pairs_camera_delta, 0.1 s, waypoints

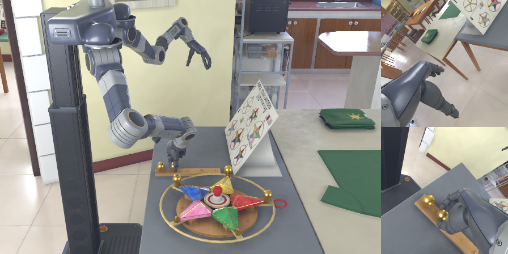R -65 149 1628, -1 91 42, -28 -41 87, 24, tips 15 26 125, 24 65 125, 6 66 125, -10 40 66, -21 40 59. L 38 -334 2242, -1 91 42, -91 -19 38, 96, tips 15 12 123, 21 -106 124, 4 -106 125, -13 -107 122, -28 -104 102. Base. Camera 1650, 1 -91 -43

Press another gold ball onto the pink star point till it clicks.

R: position x=+0 y=+0 z=+0 grip=-17 thumb thumb_x=+3 thumb_y=+29 thumb_z=-10 index index_x=-2 index_y=-13 index_z=-5 middle middle_x=-1 middle_y=-14 middle_z=-6 ring ring_x=+0 ring_y=+0 ring_z=-2 little little_x=+0 little_y=+0 little_z=-3 | L: position x=+0 y=+0 z=-1 rotation rx=-0.1 ry=-0.1 rz=-0.2 | base forward=+0 left=+0 turn_left=+0.0
